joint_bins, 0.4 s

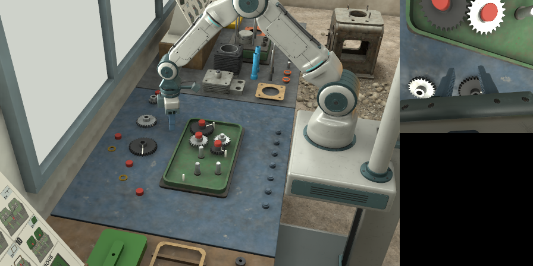R joints 6 43 6 99 -6 38 -20, 594 -17 77, 0 0 -100, -40 92 0, 41. Torso joints 518. Base. Camera 172 1268 1039, 19 -78 -60, -97 -25 1

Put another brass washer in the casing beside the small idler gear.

128 127 128 129 128 128 128 94 128 177 128 130
